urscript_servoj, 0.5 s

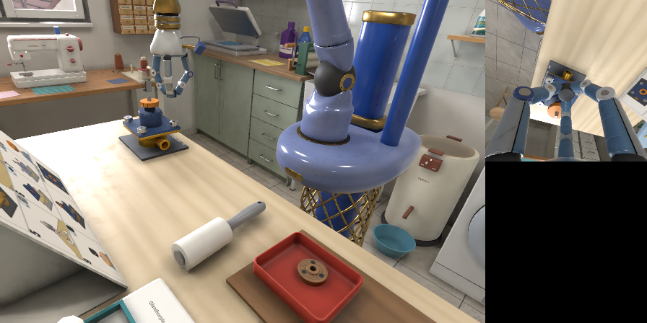R joints 18 18 -19 98 7 65 -32, 431 -243 194, 0 1 -100, 99 -12 0, 19, tips 0 -17 146, 15 8 146, -16 9 146. Torso joints 559. Base. Camera 801 448 410, -60 -64 -48, -75 65 6
servoj([0.3146, 0.3209, -0.3305, 1.7030, 0.1186, 1.1416, -0.5584])
rq_move(221)
set_thumb([0.000, -0.017, 0.146])
set_index([0.015, 0.008, 0.146])
set_middle([-0.016, 0.009, 0.146])
set_torso([0.559])
set_base([0.000, 0.000, 0.0000])

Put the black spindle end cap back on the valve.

servoj([0.4643, 0.4923, -0.3424, 1.4516, 0.1721, 1.2255, -0.7058])
rq_move(248)
set_thumb([0.000, 0.002, 0.135])
set_index([-0.011, -0.005, 0.128])
set_middle([0.010, -0.004, 0.129])
set_base([0.000, 0.000, -0.0002])
